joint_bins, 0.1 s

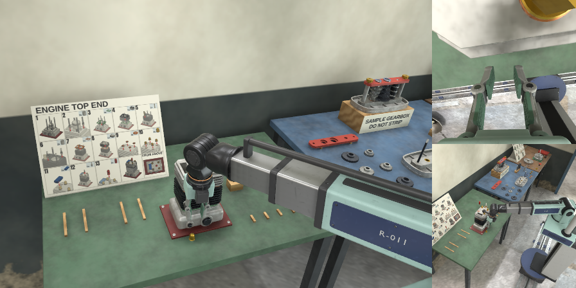R joints -31 83 86 86 -4 -78 38, 612 323 124, 12 -2 -99, -11 -99 0, 30. Torso joints 698. Base. Camera -109 606 850, 77 -35 -54, -36 -93 8

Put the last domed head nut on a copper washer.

128 122 130 130 128 134 128 79 128 128 128 128
